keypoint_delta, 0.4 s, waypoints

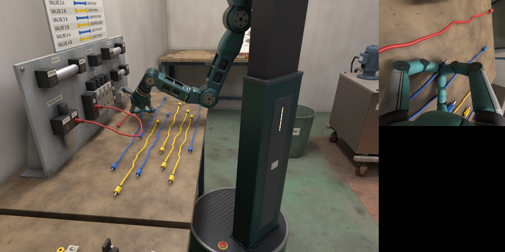R -238 469 1234, -5 75 67, 84 -33 43, 9, tips 0 -16 137, 5 3 134, -14 8 136. Base. Camera 1290, -1 42 91, 100 2 0

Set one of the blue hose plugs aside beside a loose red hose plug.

R500481499508496504493502497t500507495i499500501m507495494 B500500500
